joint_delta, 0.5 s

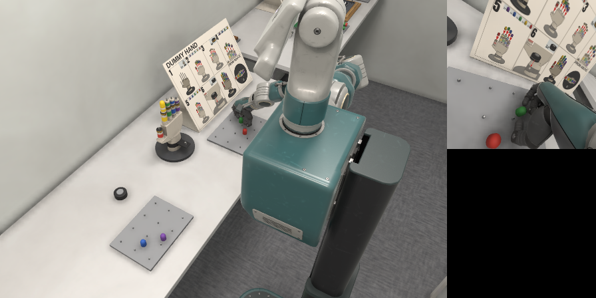R joints -5 71 -28 81 37 -25 54, 431 -536 772, 1 1 -100, 91 -42 0, 18, tips 17 24 107, 17 69 108, 6 44 74, -10 40 66, -21 39 60. Torso joints 775. Base. Camera -84 516 1809, 35 -61 -71, -87 -50 0

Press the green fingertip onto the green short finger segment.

R507497497495503499493501t500500500i500501500m500500500r500500500l500500500 B500500500
